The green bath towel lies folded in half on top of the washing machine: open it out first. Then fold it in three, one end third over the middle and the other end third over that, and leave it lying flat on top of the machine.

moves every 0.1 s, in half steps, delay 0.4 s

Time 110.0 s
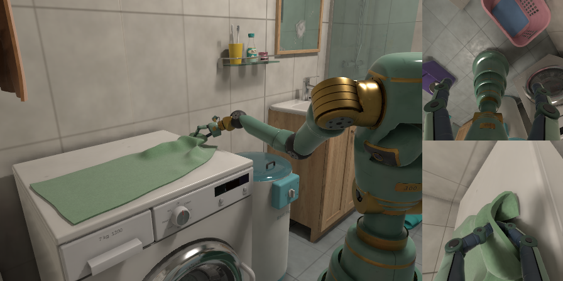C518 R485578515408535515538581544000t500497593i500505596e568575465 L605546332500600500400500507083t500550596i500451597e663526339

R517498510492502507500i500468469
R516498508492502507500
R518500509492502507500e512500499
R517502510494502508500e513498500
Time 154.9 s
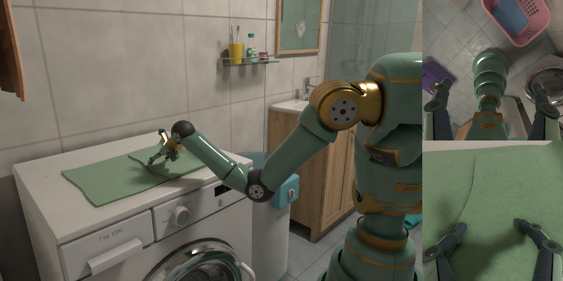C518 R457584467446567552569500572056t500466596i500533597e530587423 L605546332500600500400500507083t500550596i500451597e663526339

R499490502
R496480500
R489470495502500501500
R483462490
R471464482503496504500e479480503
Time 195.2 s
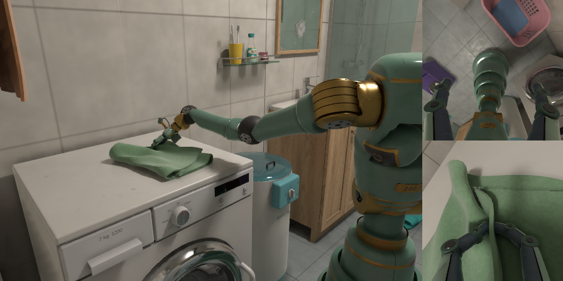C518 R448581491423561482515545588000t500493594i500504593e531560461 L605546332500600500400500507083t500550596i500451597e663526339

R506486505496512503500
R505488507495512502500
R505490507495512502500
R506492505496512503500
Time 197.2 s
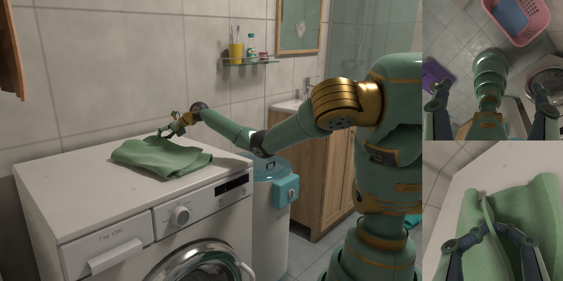C518 R453574496416553508544559567000t500493594i500504593e539571459 L605546332500600500400500507083t500550596i500451597e663526339

R505498503499506502500
R504498502
hold
hold
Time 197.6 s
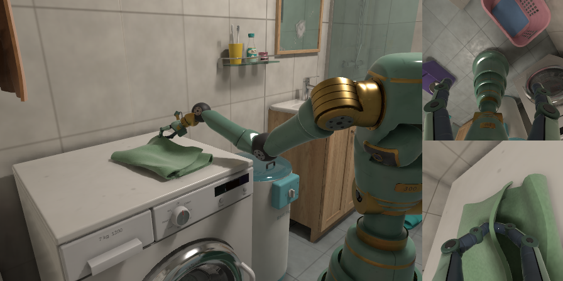C518 R455574497415551513547563562000t500493594i500504593e540572458 L605546332500600500400500507083t500550596i500451597e663526339

hold
hold
R505500503499500502500
R508500506e511500505
R512502508496502503500e515498510
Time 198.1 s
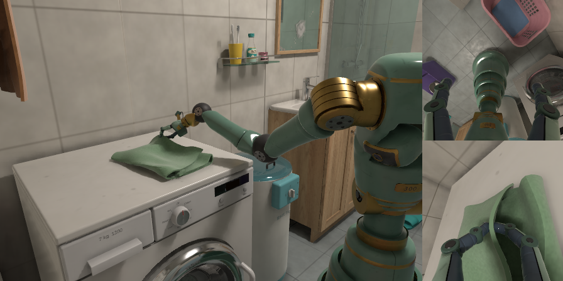C518 R455574498415550515548563561000t500493594i500504593e541573458 L605546332500600500400500507083t500550596i500451597e663526339

R515504510496504505500e518502509
R519506511496504505500
R519508511496504503500
R517510510496504503500
R514508509496504503500
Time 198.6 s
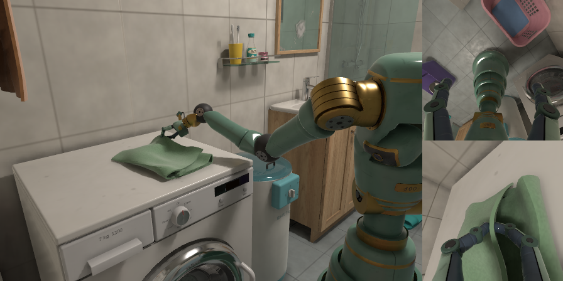C518 R457574499414549515548565559000t500493594i500504593e544573459 L605546332500600500400500507083t500550596i500451597e663526339

R510506507496504503500
R508504506
R505502504
hold
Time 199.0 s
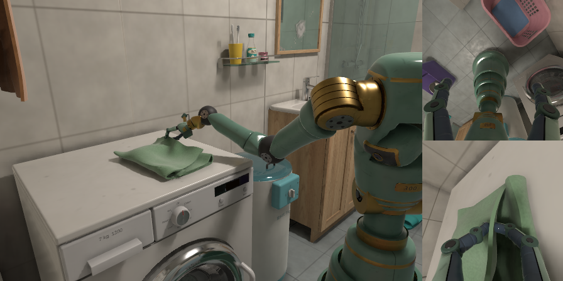C518 R460576501414548517548567556000t500493594i500504593e546575459 L605546332500600500400500507083t500550596i500451597e663526339

hold
hold
hold
R502490496t500522485
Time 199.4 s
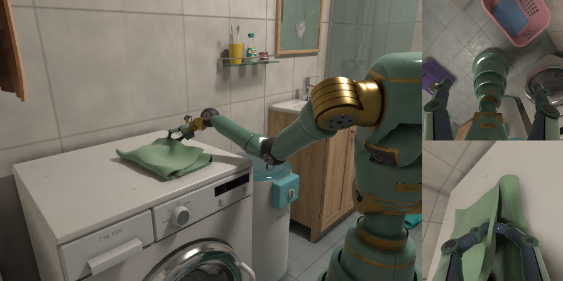C518 R461577501414547518548568555000t500493594i500504593e547576459 L605546332500600500400500507083t500550596i500451597e663526339

R500480491502500501500t500516491i500479485
R501482494t500502499i500497498
R503488499t500491502i500511503
R507490503t500486502i500517503
R513490506t500488502
R520490510t500490501i500512501
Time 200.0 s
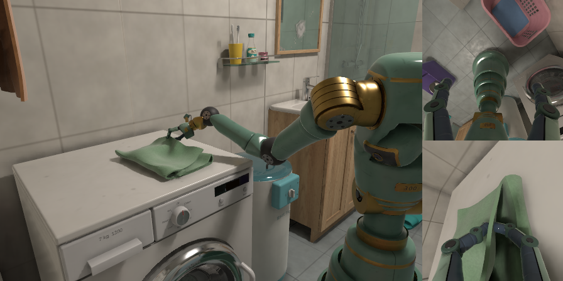C518 R461575500414547518548568555000t500493594i500504594e547576459 L605546332500600500400500507083t500550596i500451597e663526339

R524488509503500499500e523496513
R531488506504498497500
R534488503503496495500
R525492503
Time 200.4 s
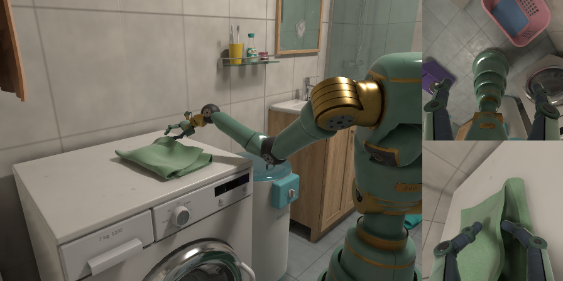C518 R463573500413547518548568555027t500480596i500519597e548576460 L605546332500600500400500507083t500550596i500451597e663526339

hold
hold
hold
R523496493501496498500
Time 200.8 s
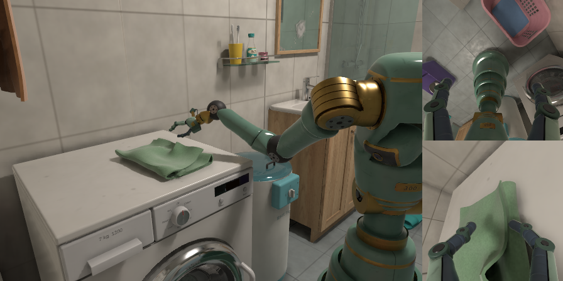C518 R469571501414549518549565557036t500476597i500523597e553575462 L605546332500600500400500507083t500550596i500451597e663526339

R544492483502494496500
R554490475502492496500
R553492468502490496500
R551496463502490496500
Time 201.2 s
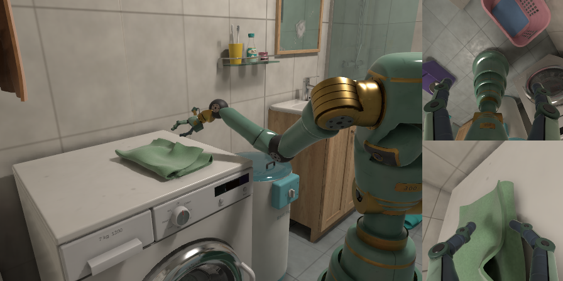C518 R469571501415549517549565558036t500476597i500523597e553575462 L605546332500600500400500507083t500550596i500451597e663526339

R546500460502490496500
R541502462502490496500
R533502467502492496500
R526502475500494496500
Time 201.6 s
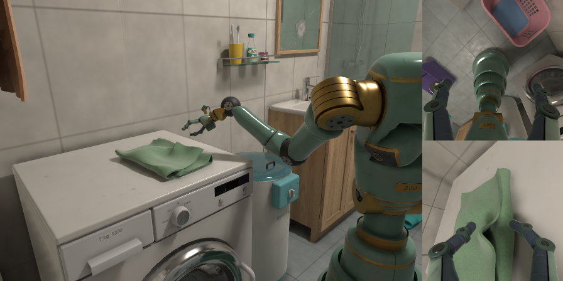C518 R480569495415551513547563562036t500476597i500523597e562578461 L605546332500600500400500507083t500550596i500451597e663526339

R519502483499494497500
hold
R503500499500498500500
hold
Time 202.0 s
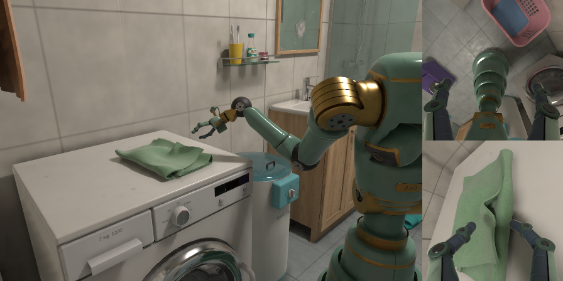C518 R489570486416554508545560566036t500476597i500523597e571582459 L605546332500600500400500507083t500550596i500451597e663526339

hold
hold
hold
R502502501500502500500
R500506500503502499500t500502500i500498500
